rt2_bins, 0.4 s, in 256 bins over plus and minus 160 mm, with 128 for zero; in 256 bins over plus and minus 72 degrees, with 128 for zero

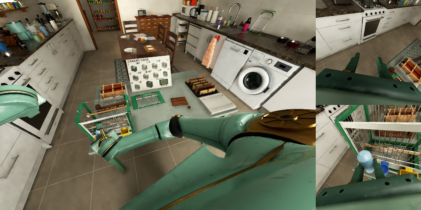R 496 74 154, 80 20 -57, 25 -97 1, 27. L 624 258 374, 71 41 -57, 50 -86 1, 50. Base. Head -33 47. Camera 103 -42 696, 57 -36 -74, -54 -84 0

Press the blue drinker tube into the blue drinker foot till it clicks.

0 129 129 128 128 128 128 214 128 128 128 128 128 128 140 128 128 128 128 128
